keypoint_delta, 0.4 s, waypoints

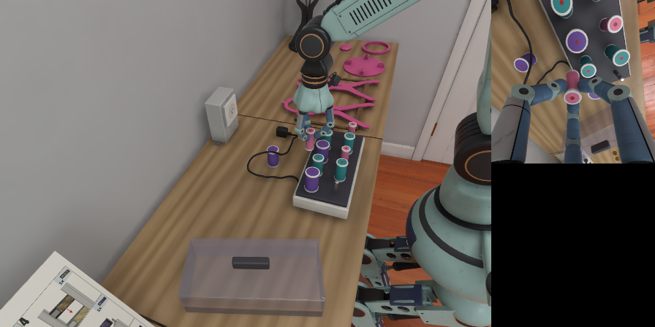R 123 528 652, 0 100 1, 24 1 -97, 17, tips 0 -17 145, 14 7 145, -15 9 146. Base. Camera 716, -6 69 72, 100 9 0

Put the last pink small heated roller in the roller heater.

R546503422503500484497500513t500514494i483491490m517488489 B500500500
